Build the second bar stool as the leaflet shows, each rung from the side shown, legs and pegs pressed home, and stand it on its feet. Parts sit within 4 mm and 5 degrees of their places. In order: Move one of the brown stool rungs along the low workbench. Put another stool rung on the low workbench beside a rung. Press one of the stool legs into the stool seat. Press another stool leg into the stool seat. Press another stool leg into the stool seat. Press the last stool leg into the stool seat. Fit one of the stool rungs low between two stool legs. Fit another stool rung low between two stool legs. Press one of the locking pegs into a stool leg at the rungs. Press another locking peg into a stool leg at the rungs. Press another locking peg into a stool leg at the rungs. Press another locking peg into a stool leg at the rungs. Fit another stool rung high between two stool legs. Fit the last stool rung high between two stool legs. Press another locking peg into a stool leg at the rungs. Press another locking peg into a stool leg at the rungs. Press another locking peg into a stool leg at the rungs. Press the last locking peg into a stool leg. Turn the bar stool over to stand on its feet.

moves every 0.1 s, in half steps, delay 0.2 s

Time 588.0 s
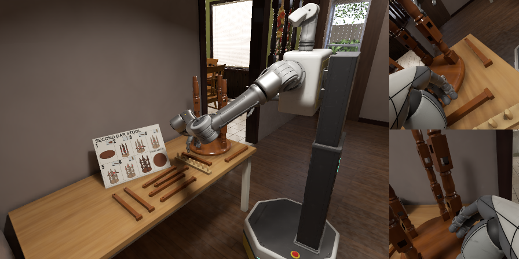C523 R585644652450571450427498569045t514521634i525582636m507581635r488582631e711619626 L490668575500600500435500424069t512492634i525406635m506406635r489406631e507597482

R498542444524500475500t500500499i500498500m500498500r500498500
R501542447524500475500t500504499i500496499m500498499
R502544449524502475500t501516497i499491498m500496499
R498546447524502475500t500501500i500499500m500499500
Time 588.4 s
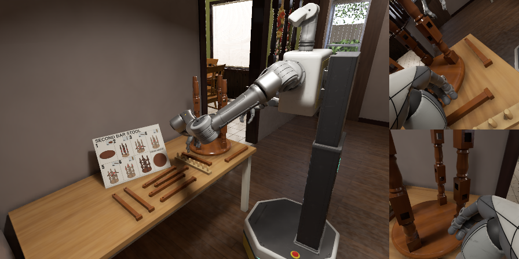C523 R586654641464586464427498569040t514522634i525578635m507579635r488579631e706627615 L490668575500600500435500424069t512492634i525406635m506406635r489406631e507597482

R493548443524500475500t500503500i500498500m500498500
R483554440523500478500t499493501i500504501m500500501
R474562437523500478500t499496501
R462566438520500480500
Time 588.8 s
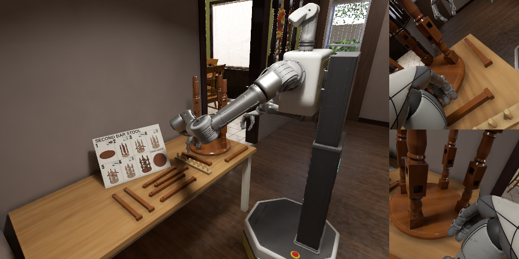C523 R585665630479596480428499570032t515527633i525575635m507577635r488578631e698634603 L490668575500600500435500424069t512492634i525406635m506406635r489406631e507597482

R453564443517500483500
R448564446514500485500
R448562449513500488500e434516481
R454556454510500490500e446508508
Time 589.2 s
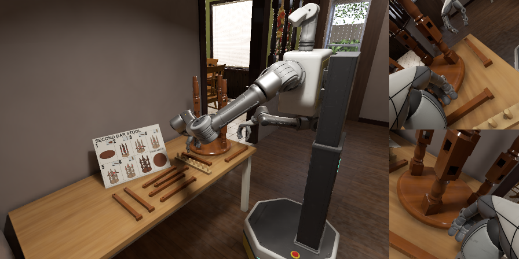C523 R574681618493600493428500570038t514524634i524578635m507577636r488578631e684640591 L490668575500600500435500424069t512492634i525406635m506406635r489406631e507597482

R464546462508500491500e454504522
R474536472505500494500e463504527
R481526481505500496500e471504519
R491514492e483502507
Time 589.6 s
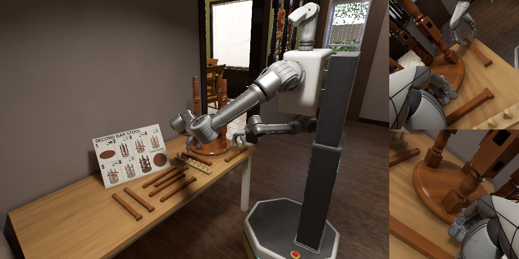C523 R567690611500600500428500570038t514524634i524578635m507577636r488578631e675641594 L490668575500600500435500424069t512492634i525406635m506406635r489406631e507597482

R498504497500500500500
hold
hold
hold
R503498500
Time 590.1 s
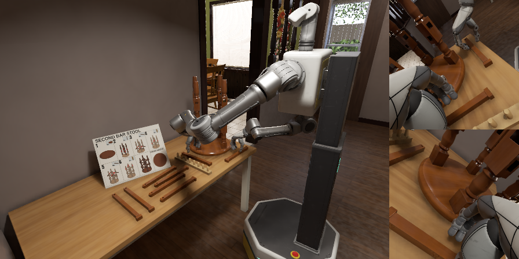C523 R566691610500600500429500570038t514524634i524578635m507577636r488578631e673642594 L490668575500600500435500424069t512492634i525406635m506406635r489406631e507597482

R504498502
hold
hold
hold
R501516504
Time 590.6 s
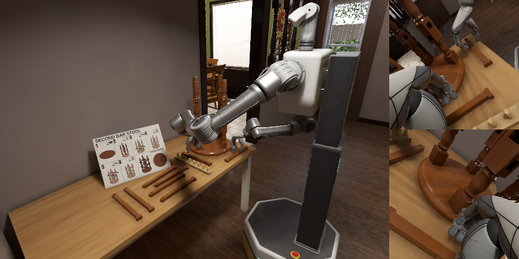C523 R566691610500600500429500570038t514524634i524578635m507577636r488578631e673642595 L490668575500600500435500424069t512492634i525406635m506406635r489406631e507597482

R501534504
R501538504
R501530502
R503520500
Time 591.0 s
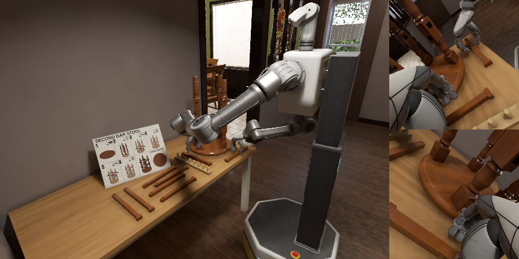C523 R566697611500600500429500570038t514524634i524578635m507577636r488578631e673642595 L490668575500600500435500424069t512492634i525406635m506406635r489406631e507597482

R504514502500500500500
R503506500
hold
hold
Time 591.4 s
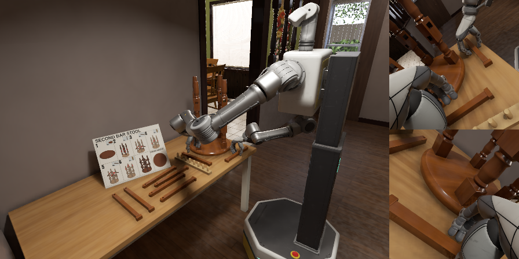C523 R566700611500600500428500570038t514524634i524578635m507577636r488578631e673642594 L490668575500600500435500424069t512492634i525406635m506406635r489406631e507597482

Rm500501500
Rt500503500i500499500m500498500r500498500
R503498500t501506500i500496500m500494500r500495500
Rr500495500
Rt501505500i500496500m500494500r500495500
Rt501504500i500496500m500494500r500495500
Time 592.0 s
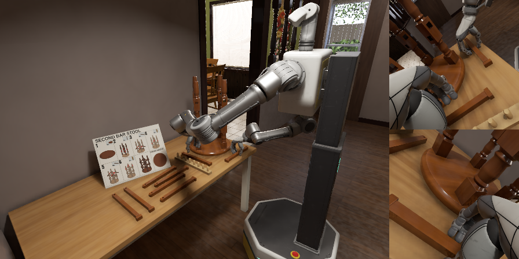C523 R567700611500600500428500570028t515529634i524574635m507572636r488573631e673642594 L490668575500600500435500424069t512492634i525406635m506406635r489406631e507597482

Rt501504500i500496500m500494500r500495500
Rt501504500i500495500m500494500r500495500
Rt501504500i500495500m500494500r500495500
Rt500499500i500495500m500499499r500495500
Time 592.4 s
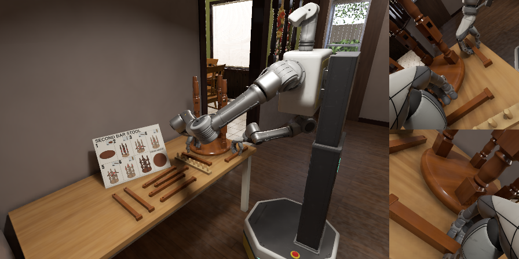C523 R567700611500600500428500570020t515532634i524570635m507566636r488568631e673642594 L490668575500600500435500424069t512492634i525406635m506406635r489406631e507597482

Ri500495500r500494500
Ri500495500r500499500
Ri500495500
Rt501507499i500498499m500499500r500498499
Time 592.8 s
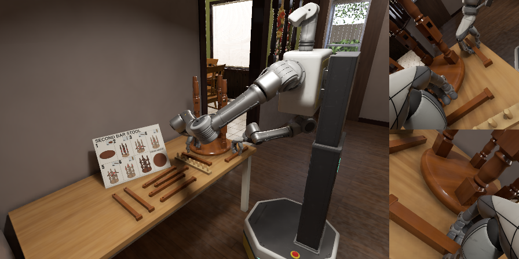C523 R567700611500600500428500570019t515530635i525564636m507565635r488563632e673642594 L490668575500600500435500424069t512492634i525406635m506406635r489406631e507597482

Rt502519495i499492497m500496499r500497499
Rt503529490i498487494m500493497r500496498
Rt503531488i498484493m500492496r500495498
Rt503530488i497483493m499492496
R502494499t503530489m499492497
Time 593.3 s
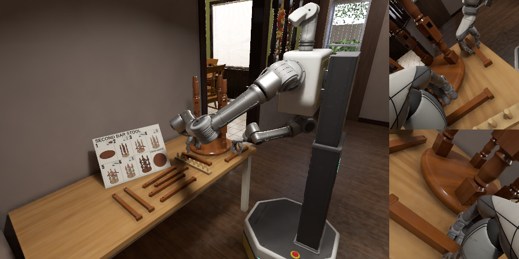C523 R567700611500600500428500570015t516533634i525564635m507564635r488563631e673642594 L490668575500600500435500424069t512492634i525406635m506406635r489406631e507597482

R502482499t503530489
R502466499t503530489i499482493
R502446499500498500500t503530489i499482493e501498512
R502432496500496500500t503530489e501498514
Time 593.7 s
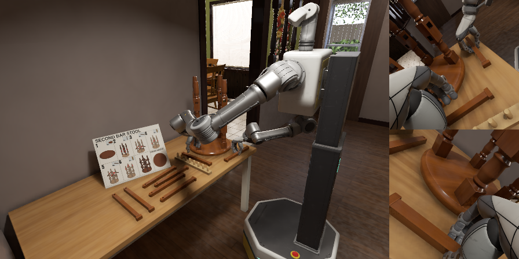C523 R567698611500600500428500570014t516533634i523564635m506564635r488563631e673642594 L490668575500600500435500424069t512492634i525406635m506406635r489406631e507597482

R495430484500488500500t503530489e495500516
R488436467500478500500t503530488
R481438457500472500500t503530489
R479440451500470500500t502530489
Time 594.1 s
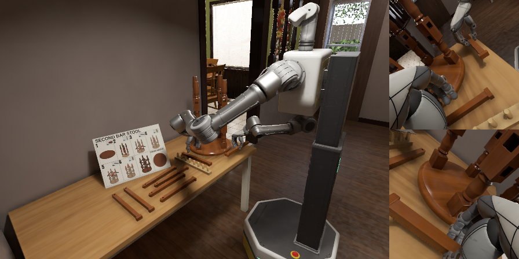C523 R566685609500600500424500565014t516533634i525564635m506564635r488563631e673641597 L490668575500600500435500424069t512492634i525406635m506406635r489406631e507597482

R479444451500470500500t502530489
R480446453499470498500t502530488
R480446455499472498500t502530488
R480446455500472500500t502530489e461496524
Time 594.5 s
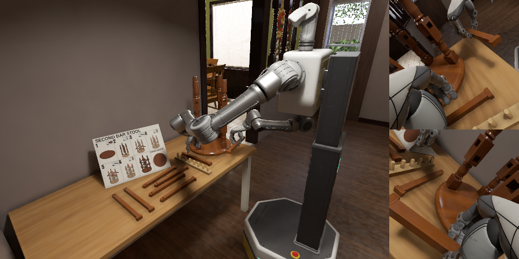C523 R561673599500600501412500548014t516533634i525564635m506564635r488563631e668642600 L490668575500600500435500424069t512492634i525406635m506406635r489406631e507597482

R476448458498470501500t502530489
R474450465498470501500t502530489
R473450470499470498500t502530489
R473448473499470498500t502530489
